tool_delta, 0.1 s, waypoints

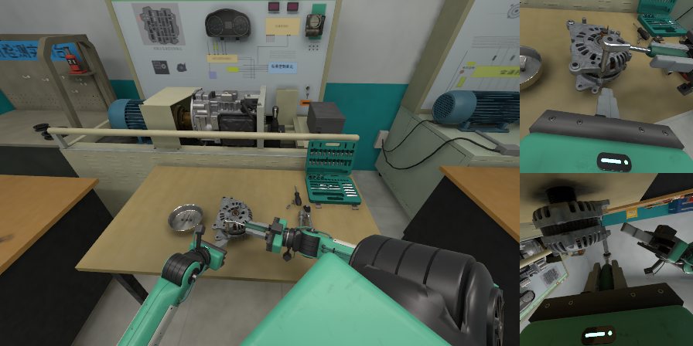R -33 588 437, -95 0 30, -30 -1 -95, 21. L -131 637 406, 35 57 74, 90 0 -43, 0. Camera 734, 0 62 79, 100 0 0

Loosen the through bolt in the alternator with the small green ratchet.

R499480502473501500479 L500500499500500500500
